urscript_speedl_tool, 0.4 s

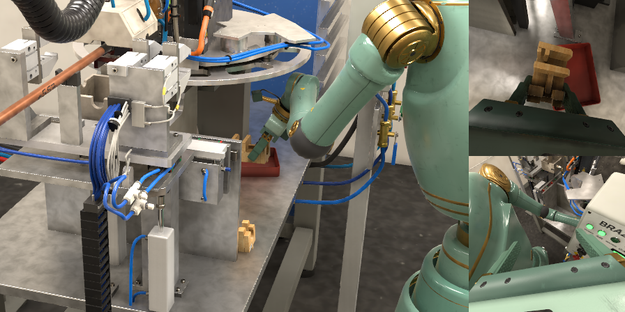R 459 336 1696, -66 65 -38, -54 -7 84, 110. L 83 820 1821, -49 86 13, 28 1 96, 57. Camera 904, 1 42 91, 100 -3 0

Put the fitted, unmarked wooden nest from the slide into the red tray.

speedl(in_tool([0.000, 0.000, 0.000, 0.00, 0.00, 0.00]), a=5) # right
rq_move(0) # right
speedl(in_tool([0.024, 0.160, 0.058, -0.04, -0.05, 0.08]), a=5) # left
rq_move(148) # left
